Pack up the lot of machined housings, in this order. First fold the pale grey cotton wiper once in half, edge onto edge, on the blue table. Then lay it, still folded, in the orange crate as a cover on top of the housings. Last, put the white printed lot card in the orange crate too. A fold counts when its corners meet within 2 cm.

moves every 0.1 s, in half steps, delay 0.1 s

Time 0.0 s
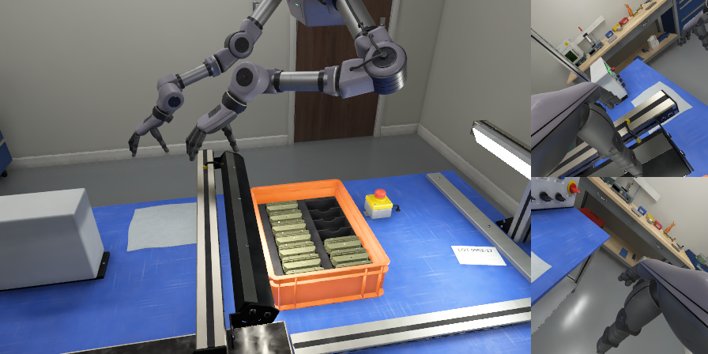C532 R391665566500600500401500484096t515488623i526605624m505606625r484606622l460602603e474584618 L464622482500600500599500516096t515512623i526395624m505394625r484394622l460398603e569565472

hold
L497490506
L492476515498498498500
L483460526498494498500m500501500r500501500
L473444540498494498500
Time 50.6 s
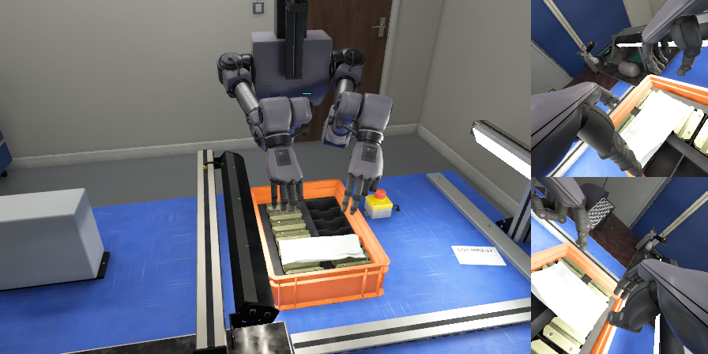C532 R513639446498600499526500403029t515525624i522569625m505569625r487569621l467570610e502636535 L552640452488599503522500597096t515512623i526396625m505394625r489460566l473463560e557637539

L571540507497496490500t500491501i499508500m500509500
L588548507496496488500t500489500i499510500m500510500
L596554509496494488500t500490500i499510500m500510500
L598556509496494488500t500492500i499510500m500511500
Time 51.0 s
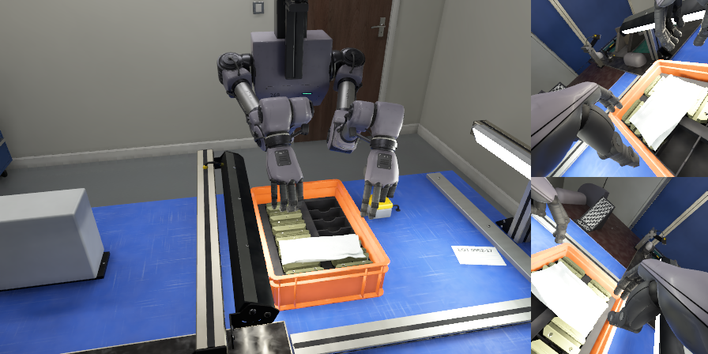C532 R514639446498600499526500403029t515525624i522569625m505569625r487569621l467570610e502636535 L566647453494600501520501598078t515501625i525409626m505405625r489460566l473463560e564644541

L598556507497494486500t500491500i499510500m500511500
L597554507497496486500t500491500i499511500m500511500
L598554508494494487500t500492500i500504500m500511500
L599556510494494487500t500491500i500504500m500505500
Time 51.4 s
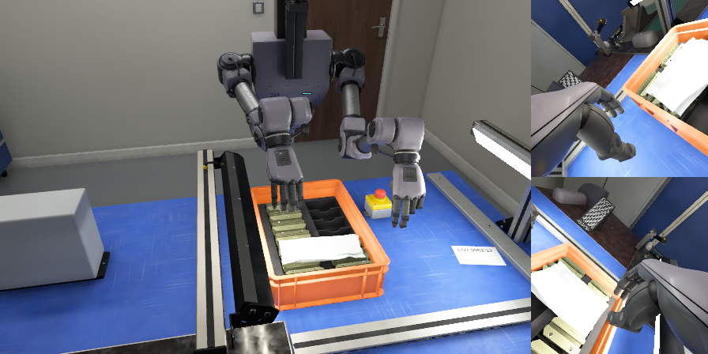C532 R514639446498600499526500403029t515525624i522569625m505569625r487569621l467570610e502636535 L587659454503600498516501599054t515489625i523422626m505419626r489460566l473463560e575653545

L598556509497494486500t500501500m500501500
L597556507497494486500t500497499i500506499m500503499r500500499l500500499
L597554507494494487500t500499500i500502500m500502500r500501500l500500499
L598556509494496487500t500495500l500499500
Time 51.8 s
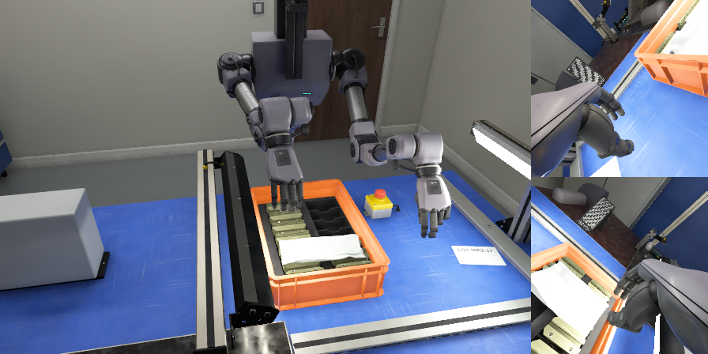C532 R514639446498600499526500403029t515525624i522569625m505569625r487569621l467570610e502636535 L606670456512599496512502599045t515485625i523426626m505425626r489460566l473463560e587659550

L598556509497496486500t500496500i500501500m500502500l500500501
L598556509495494485500i500499500m500501500
L589552508494494487500i500499500m500499500r500499500
L577546507496496490500m500499500
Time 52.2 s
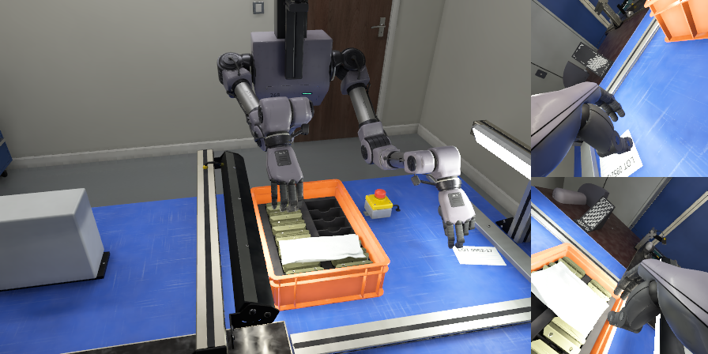C532 R514639446498600499526500403029t515525624i522569625m505569625r487569621l467570610e502636535 L630683458523597493509505600037t515480625i523428625m505428625r489461566l473462560e598663556

L556532505497496492500
L532516502
R500500500 L511506500
L503502499501500498500
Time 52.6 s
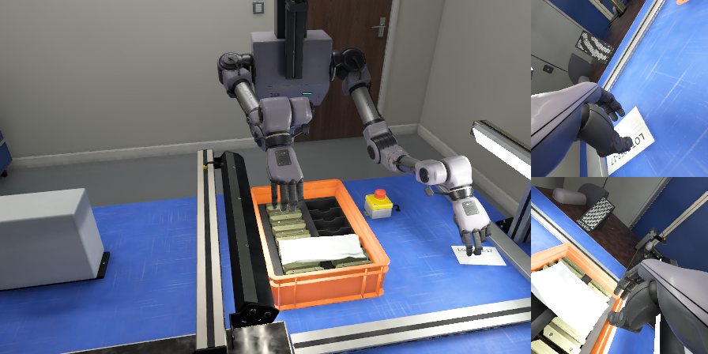C532 R514639446498600499526500403029t515525624i522569625m505569625r487569621l467570610e502636535 L643690459529596492506507600037t515479624i523427626m505427625r489460566l473463560e604663559

hold
hold
L501510498502500501500
L503522497504502500500
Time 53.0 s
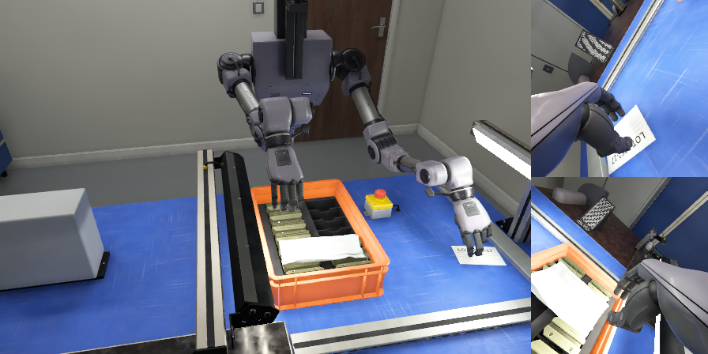C532 R514639446498600499526500403029t515525624i522569625m505569625r487569621l467570610e503636535 L643690459529595492506506600037t515479624i523427626m505427625r489460566l473463560e604663559

L503526497
L501520498
hold
L499506502
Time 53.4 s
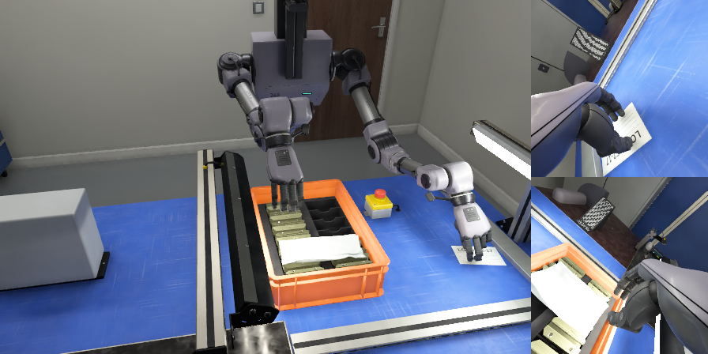C532 R514639446498600499526500403029t515525624i522569625m505569625r487569621l467570610e503636535 L644694458529595494507504600038t515480624i523427625m505427625r489460566l473463560e604662558

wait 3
L499504502
L499504502502500501500
hold
L493502501
L483504504
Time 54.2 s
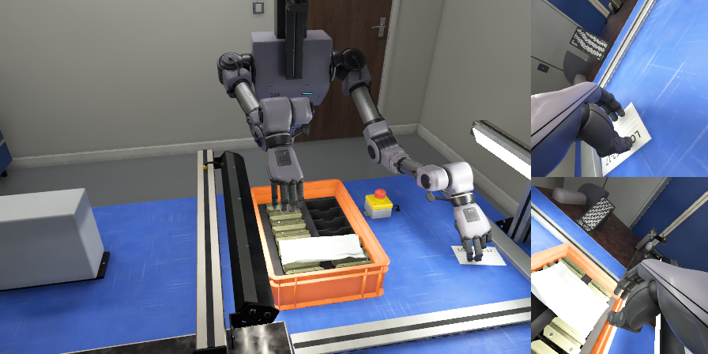C532 R514639446498600499526500403029t515525624i522569625m505569625r487569621l467570610e503636535 L644694458529595494507504600037t515479624i523427625m505427625r489460566l473463560e604662558

L474504505
L466506504
L460508503
L457510504
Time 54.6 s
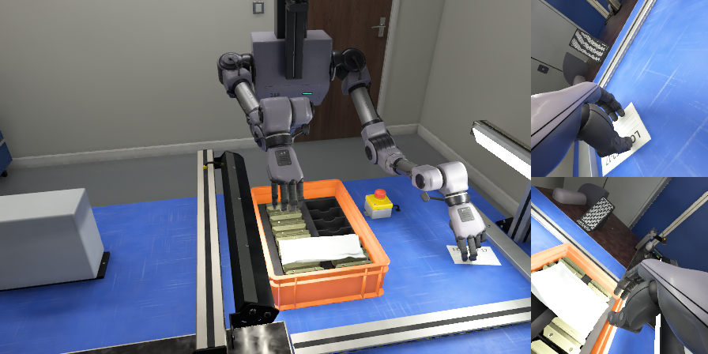C532 R514639446498600499526500403029t515525624i522569625m505569625r487569621l467570610e503636535 L640694458529595494507504600037t515479624i523427625m505427625r489460566l473463560e601664559

L457512506
L455514505t501500500i500499500
L455514505
L454516507t502500500
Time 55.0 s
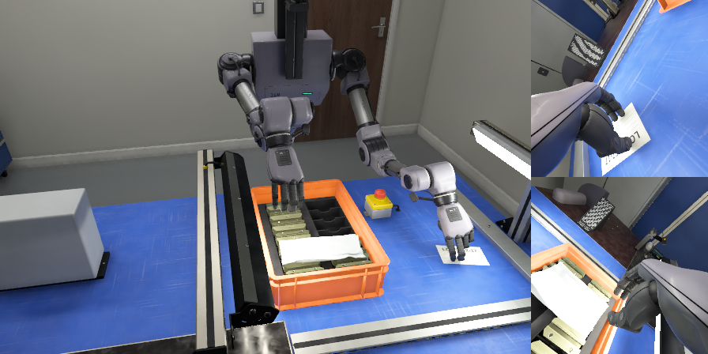C532 R514639445498600499526500403029t515525624i522569625m505569625r487569621l467570610e503636535 L631694459530595493507505600037t514479624i523427625m505427625r489460566l473463560e596667560

L454516507
L453516509t503500500
L458516509
L465516507
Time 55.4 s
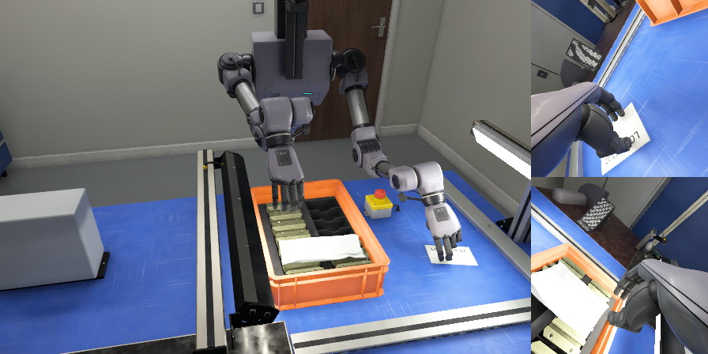C532 R514639445498600499526500403029t515525624i522569625m505569625r487569621l467570610e503636535 L623694459530595493507505600037t514479624i523427625m505427625r489460566l473463560e590669561

L476516505t503500500i500499500
Lt504500500
L493516506
hold
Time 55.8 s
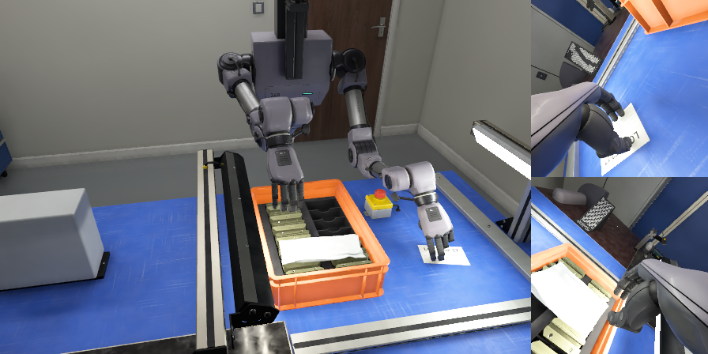C532 R514639445498600499526500403029t515525624i522569625m505569625r487569621l467570610e503636535 L619694459530595493507505600037t514479624i523427625m505427625r489460566l473463560e587670561

hold
L496496505t504501501i500498501
L498492506503500503500t504504501i500496501m500498500
L504488500502500512500t501507501i501494500m500494500
L512484496504502523500t498501500i500499500m500498500
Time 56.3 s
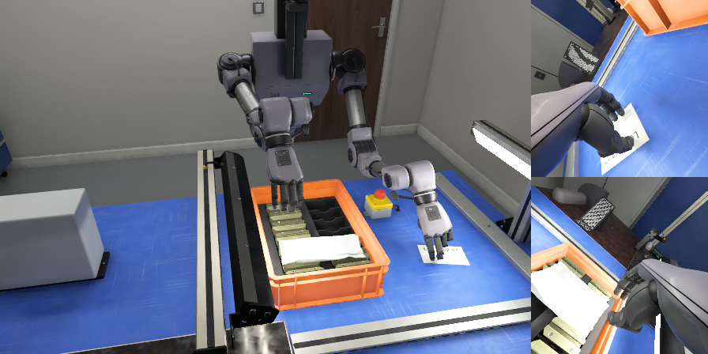C532 R514640446498600499526500403029t515525624i522569625m505569625r487569621l467570610e503636535 L618694460529596495507503600040t518481625i523425626m505426625r489460566l473463560e587669561

L517482494503504529500t497503500i500498500m500497500
L517488494505504530500t498501500i500500499m500499500
L513492494504502528500t499505500i500496500m500495500
L510492496504502523500t500507500i501493500m500493500
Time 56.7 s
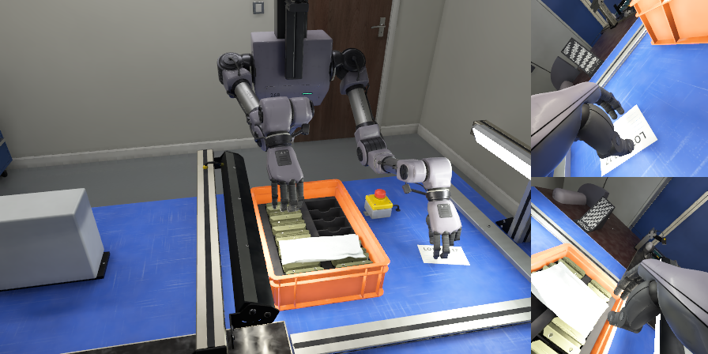C532 R514639446498600499526500403029t515525624i522569625m505569625r487569621l467570610e503636535 L620691459511599497509502600048t515485625i523422625m505422625r489460566l473463560e595665558

L505496498503502514500t500510499i501490500m500490500
Li501492500m500492500
Lt500505500
L500500500
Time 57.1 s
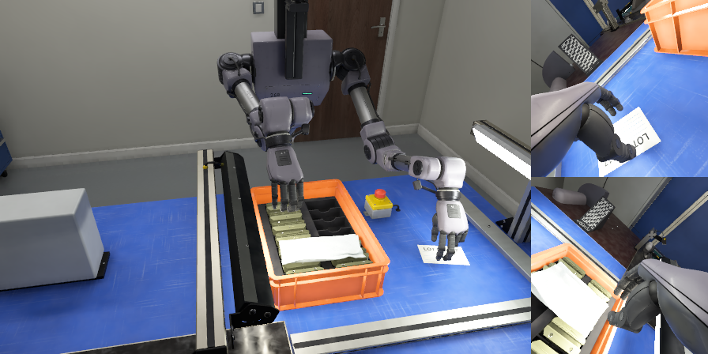C532 R514639446498600499526500403029t515525624i522569625m505569625r487569621l467570610e503636535 L621690459499600499510501600067t515494624i524412625m505412625r489460566l473463560e600662556

L503500499t500501500
L510506497498498499500
L514512497
L514516497
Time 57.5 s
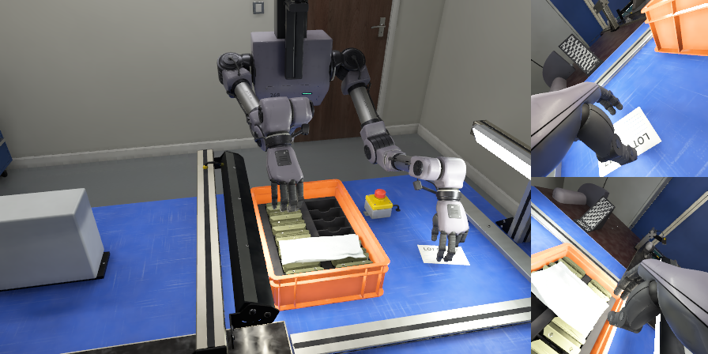C532 R514639446498600499526500403029t515525624i522569625m505569625r487569621l467570610e503636535 L622691458499600499509501600070t515496624i524410625m505411625r489460566l473463560e600662556

L510516497498500499500
L505516498
L502516501
L502510501
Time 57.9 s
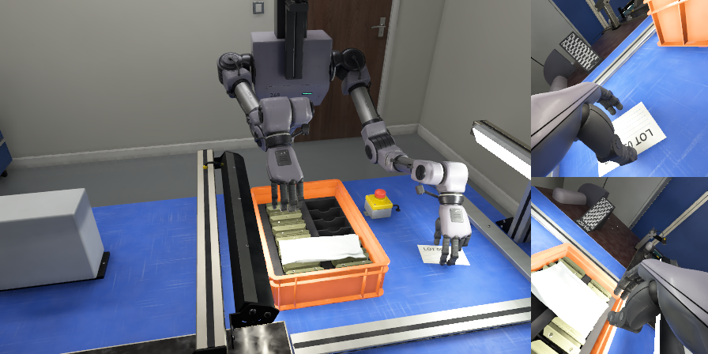C532 R514639446498600499526500403029t515525624i522569625m505569625r487569621l467570610e503636535 L624694458500600498509502600071t515496624i524410625m505411625r489460566l473463560e601662557

hold
hold
hold
L500502500
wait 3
